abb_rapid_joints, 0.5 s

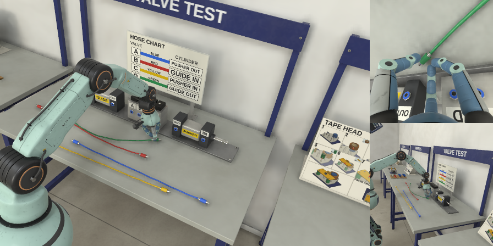R joints 6 46 78 -9 39 -44, 620 -98 34, 15 -13 -98, 71 70 2, 17, tips 0 -32 146, 8 4 147, -7 4 147. Torso joints 291. Base. Camera -435 -690 1032, 74 30 -60, 45 -89 11
MoveAbsJ [6.3,46.4,78.2,-8.9,39.5,-44.0], vmax, fine, tool0;
g_MoveTo 17.0;
Set_thumb [0.0,-32.1,146.4];
Set_index [7.8,4.0,146.7];
Set_middle [-7.4,4.4,147.3];
Set_torso [290.9];
Set_base [0.0,0.0,0.0];

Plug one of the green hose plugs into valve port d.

MoveAbsJ [6.5,47.9,78.0,-9.0,38.3,-43.9], vmax, fine, tool0;
g_MoveTo 15.9;
Set_thumb [0.0,-32.2,147.0];
Set_index [7.3,4.3,146.3];
Set_middle [-7.5,4.4,146.8];
Set_base [-0.2,0.1,0.0];
